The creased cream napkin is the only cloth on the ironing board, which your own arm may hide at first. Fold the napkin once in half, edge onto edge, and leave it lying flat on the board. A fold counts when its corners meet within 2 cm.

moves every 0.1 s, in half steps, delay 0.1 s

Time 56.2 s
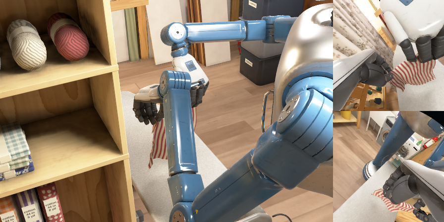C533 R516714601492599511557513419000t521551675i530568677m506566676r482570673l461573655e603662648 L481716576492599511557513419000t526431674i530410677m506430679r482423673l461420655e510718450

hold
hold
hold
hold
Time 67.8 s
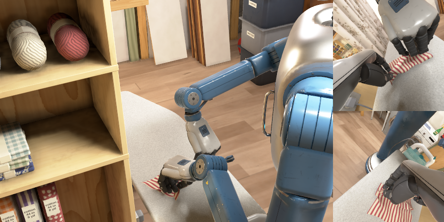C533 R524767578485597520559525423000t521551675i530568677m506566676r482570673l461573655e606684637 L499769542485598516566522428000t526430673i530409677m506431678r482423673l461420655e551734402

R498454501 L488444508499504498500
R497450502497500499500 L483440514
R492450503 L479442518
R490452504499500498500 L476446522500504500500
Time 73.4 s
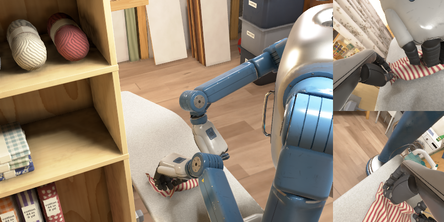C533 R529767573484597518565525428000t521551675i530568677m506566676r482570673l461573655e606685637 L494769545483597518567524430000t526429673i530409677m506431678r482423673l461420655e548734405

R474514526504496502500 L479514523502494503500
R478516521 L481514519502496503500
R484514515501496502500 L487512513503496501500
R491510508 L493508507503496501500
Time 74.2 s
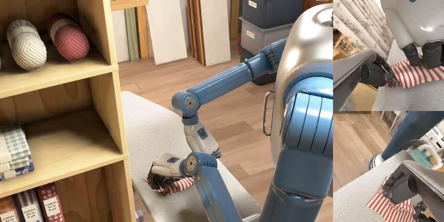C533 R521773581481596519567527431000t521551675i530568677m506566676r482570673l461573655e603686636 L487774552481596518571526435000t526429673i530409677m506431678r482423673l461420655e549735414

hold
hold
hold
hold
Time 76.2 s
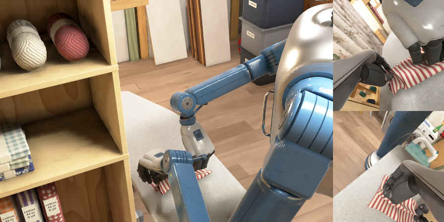C533 R519775582486597519557524421000t521551675i530568677m506566676r482570673l461573655e603687635 L480775559489598517549520415000t526429673i530409677m506431678r482423673l461420655e522728414

R497506502486500490500 L503510501488502493500
R497506502484502489500 L502510503488502493500
R499508503484502489500 L505510504488502493500
R499506503485502488500 L508512502488502493500
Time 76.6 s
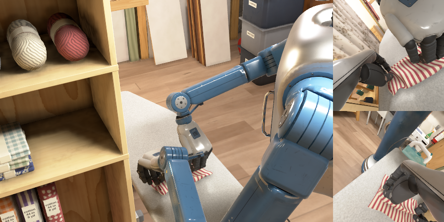C533 R518777582493599509558511419000t521551675i530568677m506566676r482570673l461573655e601688634 L481777560494599511549512413000t526429673i530409677m506431678r482423673l461420655e519726418

R498506501485502488500 L506508501488502493500
R497506499489500490500 L506504501490502495500
R500506500494500494500 L504502500493502497500
hold
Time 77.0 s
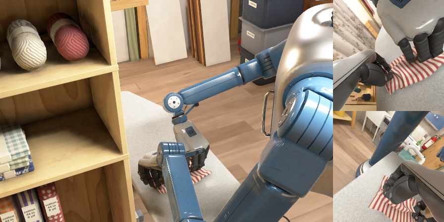C533 R518778582501600498558498418000t521551675i530568677m506566676r482570673l461573655e598690632 L482780560499600502548503412000t526429673i530409677m506431678r482423673l461420655e516725423

R503502498500500500500
R503502498
hold
hold
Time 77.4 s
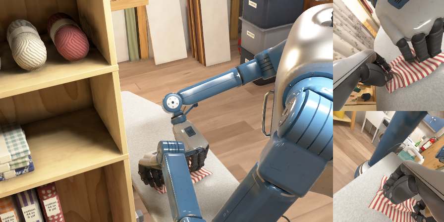C533 R518778582502600497557496418000t521551675i530568677m506566676r482570673l461573655e598690632 L482780560499600501547501412000t526429673i530409677m506431678r482423673l461420655e516725423

hold
hold
L502500499
hold
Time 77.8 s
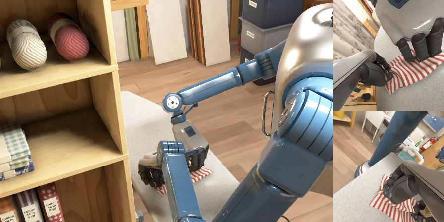C533 R518778582502600497557496418000t521551675i530568677m506567676r482570673l461573655e598690632 L482780560499600501547501412000t526429673i530409677m506431678r482423673l461420655e516725423

hold
R503500498 L501500497
hold
hold
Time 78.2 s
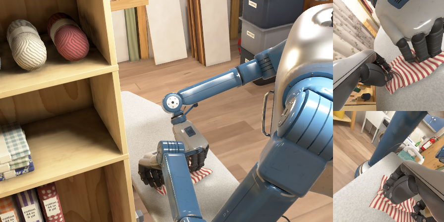C533 R518778582502600497557496418000t521551675i530568677m506567677r482570673l461573655e598690632 L482780560499600501547501412000t526429673i530409677m506431678r482423673l461420655e516725423

R501502502t502507498i499496499m500503500r499504500l499504500 L498500501t496499499i500503499m500499499r500496500l500497500
R498502504t501494500i500517503m500515501r499515501l496515501 L496498505t495518503i500496500m499486500r500489500l499489501
R495500508t501481502i500529502m500530502r500529501l499529501 L494498509t495537504i500489501m499471501r501483500l500476500
R494498509t501477502i500533501m500535502r500532501 L492498510t496535504i500487501m500465503r500478500l500482500
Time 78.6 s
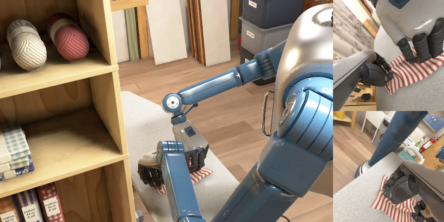C533 R518779583502600497557496418000t521550674i530570678m506572677r482576673l459578656e597690632 L482780561499600501547501412000t526430673i530408677m506429677r482419673l460415656e515725424

R494498509m500522500r501519499l502515499 L492496510t498530500m501478500l501487499
R493498507i500512498m500510500r500508499l502510498 L494496509500500500500t499521499r500489500l501492499
R494496506r500501499 L494498509t499515500m500498499
R494496506 L493498507t500504501l500497500
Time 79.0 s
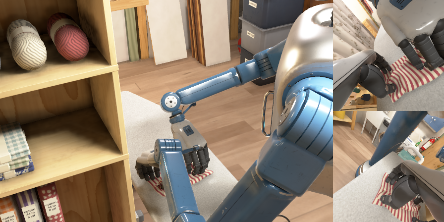C533 R517779585502600497558496418054t522528676i530603679m506605678r482605673l460605656e596690632 L480780563500600501547501412056t521473676i530395678m506396678r482396673l461394655e514724427

R494498506 L493498507t500497501
R496498505 L493496504i500501500r500501500l500502500
R497498502 L497496502t501491499i500504499m500501500r500505500l500505500
R498500501 L497498502t501488498i500507499m500503499r500507500l500507500
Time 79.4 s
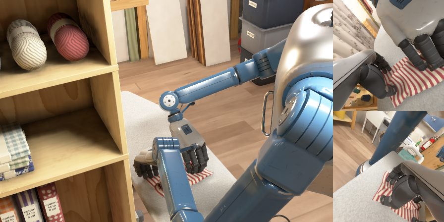C533 R515779587502600497557496418057t522527676i530605678m506605678r482606673l461609655e595690632 L478780565500600501547501412059t521476677i530395678m506395678r483394673l461391655e513723429

R498502501 L497498502
R499502503 L497498502t499503501i500496501m500498501r500495500l500495500
R498500504 L497500502m500497501
R498500504 L497500502l500495500
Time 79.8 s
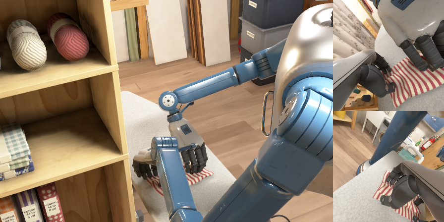C533 R514779588502600497558496418057t522527676i530605678m506605678r482606673l461609655e595690631 L477780566499600501547501412046t522466675i530400678m506397677r483399673l461396655e513723430

R498500504 L497500502
R498502504 L497502502t500502500
R498502504 L496502500
R498500504t499498501 L496502500
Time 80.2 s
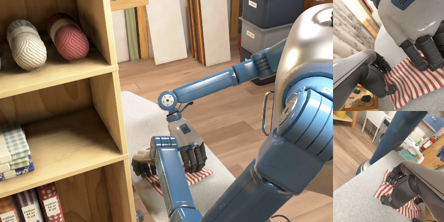C533 R514780589502600497558496418055t522530676i530605678m506605678r482606673l461609655e594690631 L476780567500600501547501412056t521473677i530395678m506395678r482394673l461391655e512723431

Rt499496501 L498502501
L497500499t500499500
R500496500t499495501 L499496498t500498500
R500490500 L500490496t500497500
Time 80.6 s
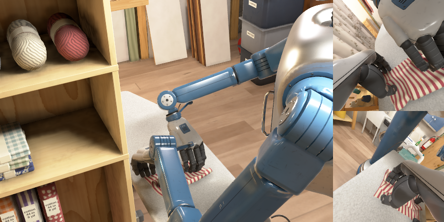C533 R513780590502600497557497418054t522530676i530605678m506605678r482606673l461609655e594690631 L476780568499600501548501412058t521474677i530395678m506395678r483394673l461391655e512722432

R502482499t499496500 L501480494
R502478496t500500499 L503472493t500499500
R504464495504502502500t501502500 L509454487503498501500
R507448496507502503500t501502500 L513434475504496502500t500501500
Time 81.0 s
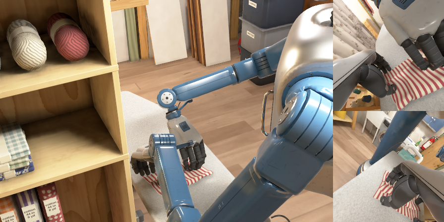C533 R513777590502600497558497418059t521526677i530605678m506605678r482606673l461609655e594689632 L476777568499600501547501412055t521472677i530395678m506395678r483394673l461391655e512722431

R510434494507502503500 L520424461505496504500
R513432494505504504500 L526428452504498502500
R516434495505504504500 L531436445503498501500
R517434496505502504500 L531438440503498501500
